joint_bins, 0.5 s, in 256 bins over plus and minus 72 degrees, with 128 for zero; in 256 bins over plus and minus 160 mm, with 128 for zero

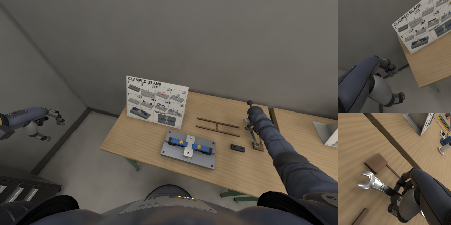R joints 28 36 -21 50 10 -76 95, 509 -555 37, 0 10 -99, -10 -99 -10, 5, tips 17 32 107, 18 59 108, 6 46 63, -10 43 56, -22 42 51. L joints 99 116 -98 132 83 -55 8, 351 429 365, 0 0 -100, -98 18 0, 49, tips 15 -15 124, 24 -78 125, 6 -79 125, -10 -40 66, -21 -39 60. Torso joints 928. Base. Camera 124 -1 771, 59 -1 -80, -1 -100 0

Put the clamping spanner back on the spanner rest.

148 124 130 89 125 139 130 0 128 128 128 128 128 128 128 128 128 128 128 128 128 128 128 128 128 128 128 128 128 128 130 128 128 128 128 128 128 128 128 128 128 128 128 128 128 128 128 128 128 128
